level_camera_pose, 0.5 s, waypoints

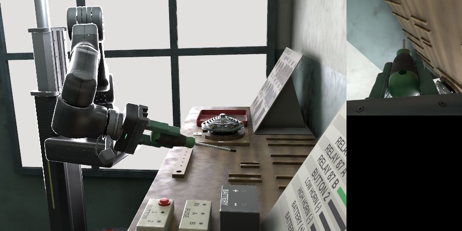R -14 251 844, 92 31 24, -38 81 44, 31. Base. Camera 378, -1 23 97, 100 4 0
R497563461592531524462581544031 B500500500

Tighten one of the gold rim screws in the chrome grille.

R501548474574551543461585465021
